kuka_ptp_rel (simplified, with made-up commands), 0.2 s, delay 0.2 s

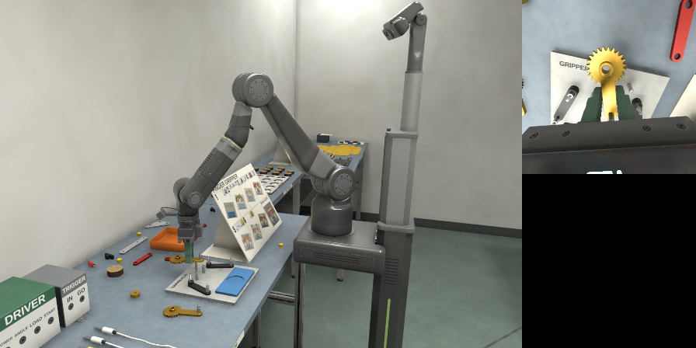R joints -43 51 89 0 40 25, 470 293 73, 0 0 -100, 31 -95 0, 20. Torso joints 534. Base. Camera -126 1334 644, 31 -92 -24, -95 -32 0

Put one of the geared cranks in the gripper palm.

PTP_REL {A1 -0.89, A2 -0.57, A3 4.27, A4 -0.20, A5 -3.95, A6 0.34}
GRIP(0.0)
